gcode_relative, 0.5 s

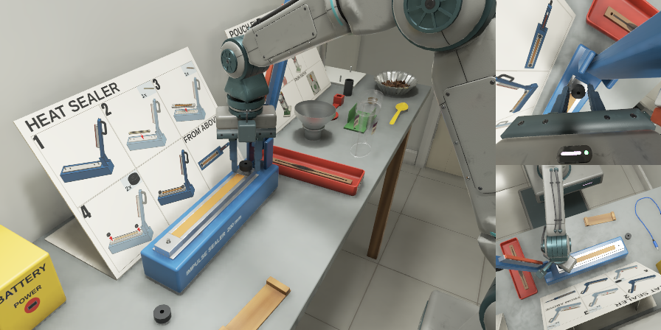R 560 -135 94, 0 0 -100, -82 -57 0, 34. Camera 204 443 544, 43 -71 -55, -85 -52 0

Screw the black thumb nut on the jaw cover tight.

G91 G1 X0.4 Y-0.4 Z0.1 A0.0 B-0.1 C-21.5 S12.9
